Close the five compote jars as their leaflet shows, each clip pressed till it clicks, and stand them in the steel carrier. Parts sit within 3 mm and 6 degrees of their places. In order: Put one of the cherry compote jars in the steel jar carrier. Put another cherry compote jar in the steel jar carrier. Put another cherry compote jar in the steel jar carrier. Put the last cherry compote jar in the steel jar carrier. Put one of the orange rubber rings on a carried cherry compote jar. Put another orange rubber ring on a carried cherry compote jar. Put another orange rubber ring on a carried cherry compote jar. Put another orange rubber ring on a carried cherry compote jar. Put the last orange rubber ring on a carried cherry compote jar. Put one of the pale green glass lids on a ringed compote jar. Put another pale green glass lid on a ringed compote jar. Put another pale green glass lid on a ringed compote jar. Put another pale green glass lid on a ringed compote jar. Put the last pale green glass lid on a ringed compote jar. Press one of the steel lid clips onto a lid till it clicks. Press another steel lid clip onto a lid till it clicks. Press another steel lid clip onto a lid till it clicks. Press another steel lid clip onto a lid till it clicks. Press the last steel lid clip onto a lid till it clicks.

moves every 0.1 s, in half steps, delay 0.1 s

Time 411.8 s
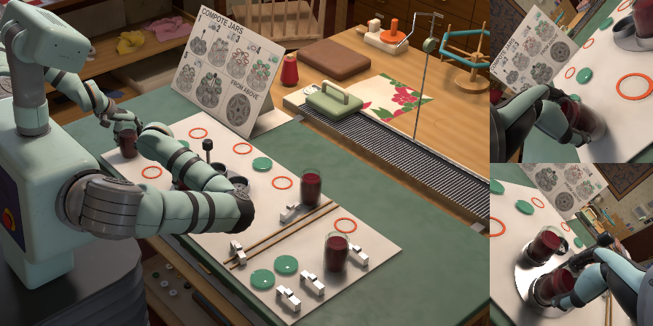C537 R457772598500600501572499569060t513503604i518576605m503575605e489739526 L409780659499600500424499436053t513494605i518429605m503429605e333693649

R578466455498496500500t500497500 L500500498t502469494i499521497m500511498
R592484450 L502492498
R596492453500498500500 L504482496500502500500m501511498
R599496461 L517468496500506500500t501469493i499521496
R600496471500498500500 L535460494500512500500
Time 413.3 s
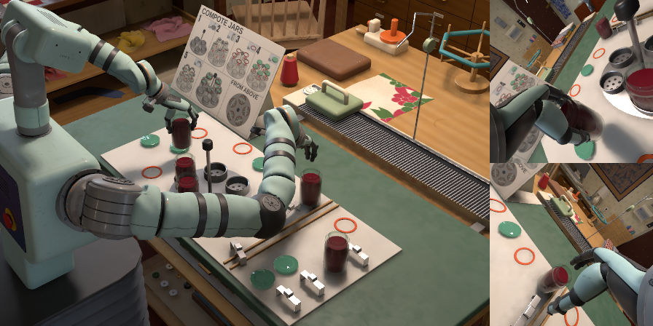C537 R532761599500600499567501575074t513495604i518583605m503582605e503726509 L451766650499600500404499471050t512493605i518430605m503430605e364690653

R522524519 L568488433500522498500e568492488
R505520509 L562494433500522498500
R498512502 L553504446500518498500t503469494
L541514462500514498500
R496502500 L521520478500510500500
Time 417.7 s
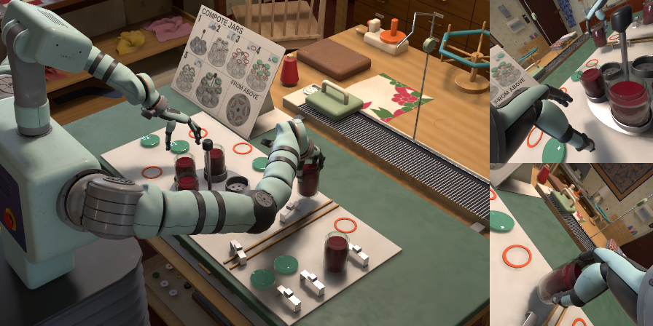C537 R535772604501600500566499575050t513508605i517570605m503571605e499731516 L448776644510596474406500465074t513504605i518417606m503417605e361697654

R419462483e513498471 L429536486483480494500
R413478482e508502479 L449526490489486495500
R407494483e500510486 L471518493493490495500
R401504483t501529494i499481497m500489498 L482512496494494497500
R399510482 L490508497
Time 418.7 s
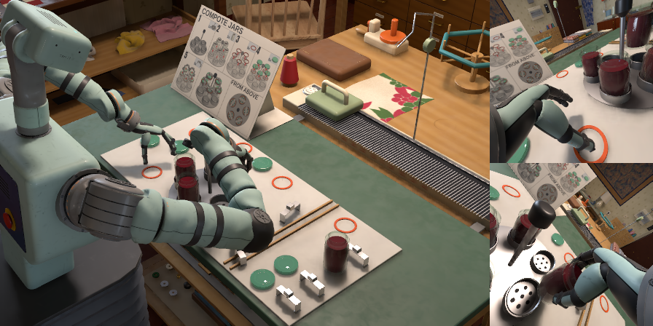C537 R486769596501600501566499575050t513508605i518570605m503571605e498738509 L432784642520591463413499451074t513504605i518417606m503417605e342706652

R461506491
R472504495
hold
R496500498
R498500498
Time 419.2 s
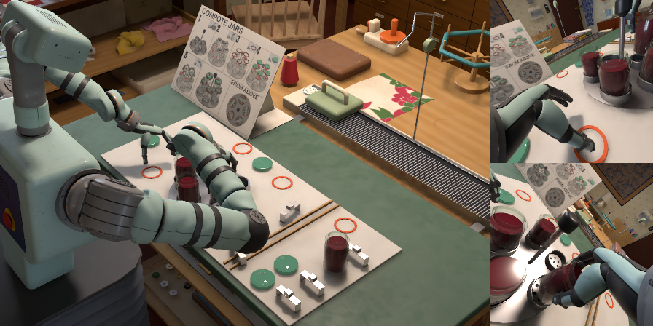C537 R479770595501600500566499575050t513508605i518570605m503571605e496741511 L432784642520591463413499451074t513504605i518417606m503417605e342706652

R498500498500498500500
hold
hold
R502512498t502528494
R504526500
R502532500
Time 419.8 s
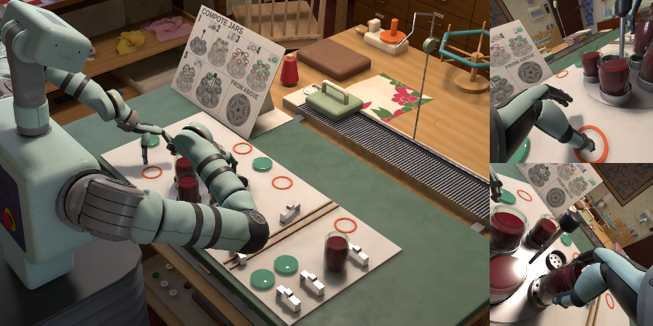C537 R479771595501600500565500576050t513508605i518570605m503571605e495741511 L432784642520591463413499451074t513504605i518417606m503417605e342706652

R500534500
R500528500
R500518500
R500512498
R500508498
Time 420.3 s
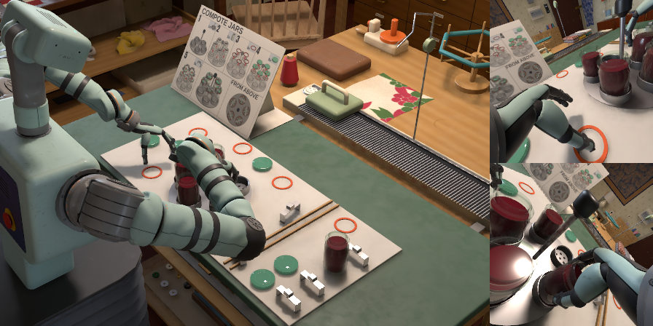C537 R479779595500600500565500576050t513508605i518570605m503571605e494745510 L432784642520591463413499451074t513504605i518417606m503417605e342706652

hold
Rt502528495i500482497
hold
hold
Rt500514499i499491499m500495499
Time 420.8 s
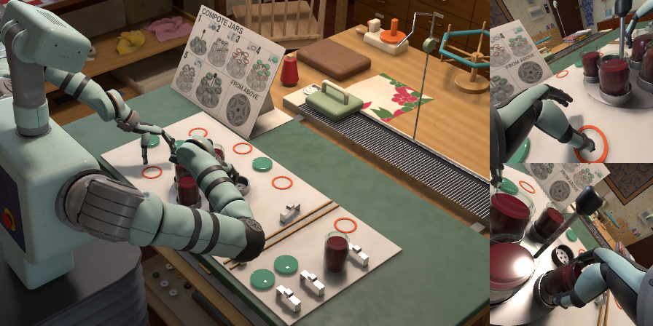C537 R479780595500600500565500576050t513507605i518569605m503570605e493745510 L432784642520591463413499451074t513504605i518417606m503417605e342706652

R500500500t499500500i499500500m499500500
Rt500499500i500501500m500501500
R498496500t500499500i500502500m500502500
R500480498t500499500i500503500m500503500
R502462498t500499500i500503500m500503500
R507446495t500493499i500508500m500508500e517468506
R516438486t500490499i500511500m500511500
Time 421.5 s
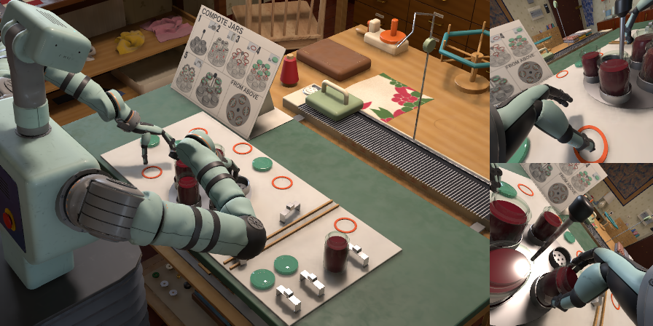C537 R479775596501600500565499576057t513503605i518573605m503573605e494743511 L432784642520591463413499451074t513504605i518417606m503417605e342706652

R540454468t500490499i500508500m500508500
R564480451500498500500t500496500
R575496440t500500501
R578500436500498500500t500503501
R576500436500496500500
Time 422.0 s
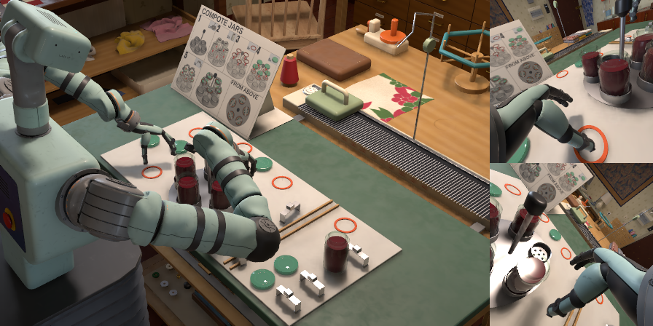C537 R492765586501600501565499576076t513494604i518582605m503583605e501737499 L432784642520591463413499451074t513504605i518417606m503417605e342706652

R574500436
R576502436500498500500
R578502436500496500500
R580504437
R582504437498498500500
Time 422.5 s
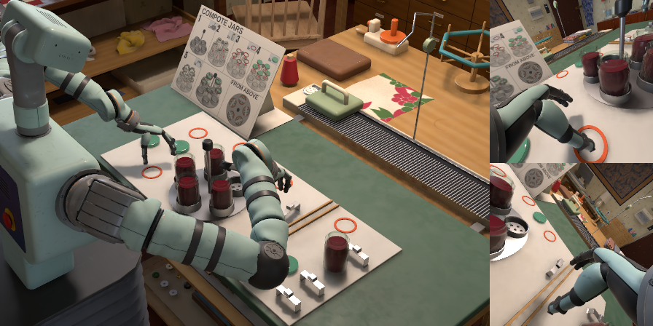C537 R514765569500600501562499578074t513496605i518582605m503583605e504731477 L432784642520591463413499451074t513504605i518417606m503417605e342706652

R580502437498498500500
R578500436500498500500
R576500438
R573502442500498498500
R560502453500498498500
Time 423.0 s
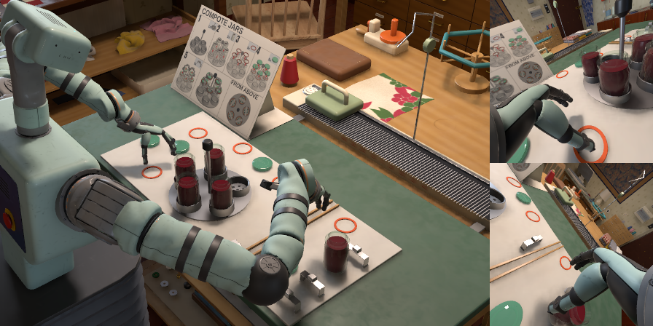C537 R536765552500600500560500580074t513496605i518582605m503583605e503725462 L433784642520591463413499451074t513504605i518417606m503417605e342706652

R544502465500498500500
R531502475
R518502484
R509502491
hold
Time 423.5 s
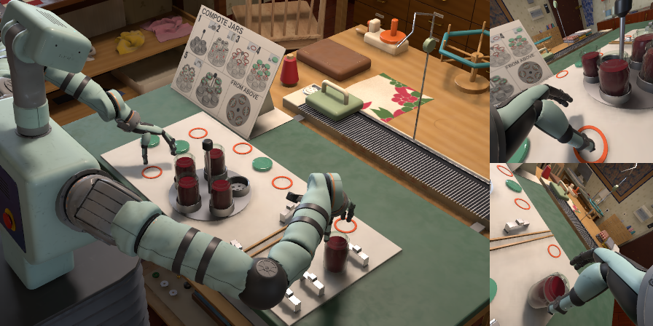C537 R548766543500600500559500581074t513496605i518582605m503583605e502723458 L433784642520591463413499451074t513504605i518417606m503417605e342706652

hold
hold
hold
R498530498
R498558496
R500562496
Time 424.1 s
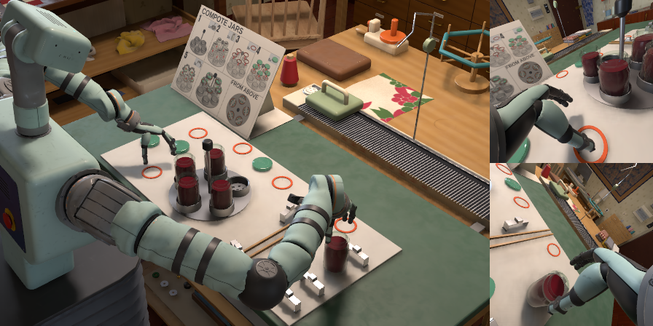C537 R548768542500600500559500581074t513496605i518582605m503583605e501724458 L432784642520591464413499451074t513504605i518417606m503417605e343706652

R498554498
R498540500
R498528502
R498514500
hold
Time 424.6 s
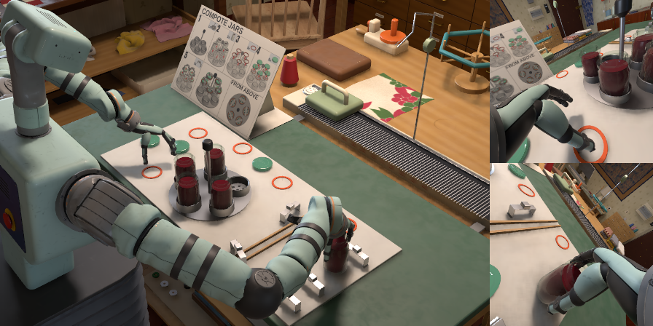C537 R548781542500600500559500581074t513496605i518582605m503583605e500731459 L433784642520591464413499451074t513504605i518417606m503417605e342706652

hold
R498502500t500502500i500497500m500498500
R500504500t500508500i500492500m500492500
R500504500t500511500i500488500m500488500
R498502500t500511500i500489500m500488500
Rt500510500i500490500m500488500
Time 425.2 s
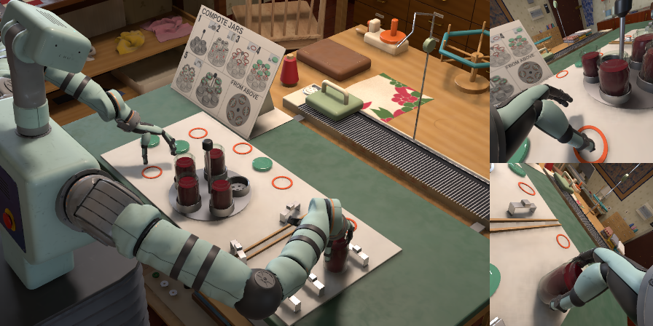C537 R548782542500600500559500581060t513503605i518575605m503576605e500731460 L433784642520591463413499451074t513504605i518417606m503417605e342706652

Rt500498500i500501500m500495500
Rt500510500i500494500m500498500
Rt501522498i499487499m501495499
Rt502533494i499480497m501491498
Rt502531494
R500490500t502531493i499479496m500488497
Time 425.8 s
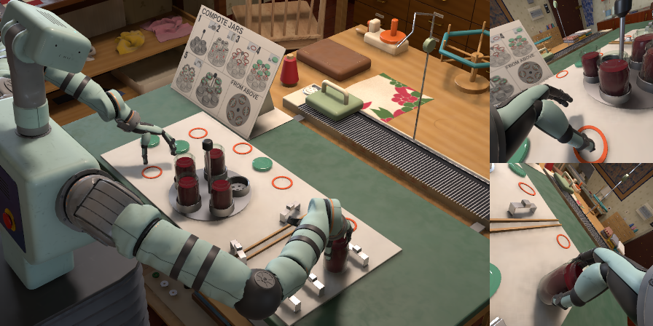C537 R548782542500600500559500581051t513507605i518570606m503570606e499731460 L433784642520591464413499451074t513504605i518417606m503417605e342706652

R500478502500498500500
R493462511500494500500
R483448524500490500500
R467446544500484498500
R451456561500480500500
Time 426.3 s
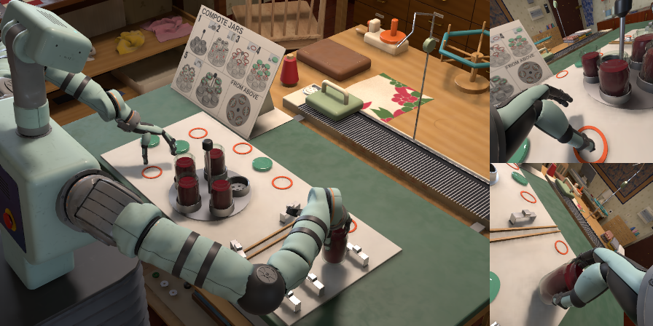C537 R547774545500600500556500583050t513507604i518570605m503570605e501728461 L433784642520591464413499451074t513504605i518417606m503417605e342706652

R439470572500480500500
R431482577500480500500
R426488580500480500500t502530494i499481497m501490498
R426490584502480500500
R428496584502480500500t501529495
